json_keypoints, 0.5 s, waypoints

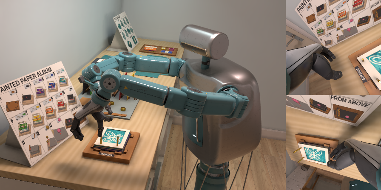R 579 32 86, -37 92 -16, 10 -13 -99, 14, tips 15 32 125, 21 61 125, 4 61 125. L 703 261 121, -19 6 -98, -93 30 20, 50, tips 15 -14 124, 21 -79 125, 4 -79 125. Base. Camera 933 1384 717, -32 -88 -35, -95 31 9
{"right": {"points": [623.0, -77.8, 104.8, 577.2, 34.4, 102.3, 580.5, 29.8, 68.8], "thumb": [15.3, 32.2, 124.5], "index": [20.7, 61.3, 125.0], "middle": [3.8, 61.2, 125.0]}, "left": {"points": [726.6, 253.5, 238.1, 670.7, 271.3, 127.7, 736.1, 250.4, 113.5], "thumb": [15.1, -14.2, 124.1], "index": [21.0, -79.4, 125.2], "middle": [4.4, -79.3, 125.1]}, "base": [0.0, 0.0, 0.000]}

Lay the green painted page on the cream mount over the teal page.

{"right": {"points": [563.4, -227.7, 221.5, 524.4, -120.2, 181.0, 541.1, -131.2, 151.6], "thumb": [15.3, 31.2, 124.5], "index": [20.6, 61.8, 125.3], "middle": [3.7, 63.1, 125.0]}, "left": {"points": [726.4, 253.1, 238.3, 670.6, 271.0, 127.9, 735.9, 250.2, 113.7], "thumb": [15.3, -14.0, 124.0], "index": [21.0, -79.4, 125.1], "middle": [4.4, -78.9, 125.1]}}
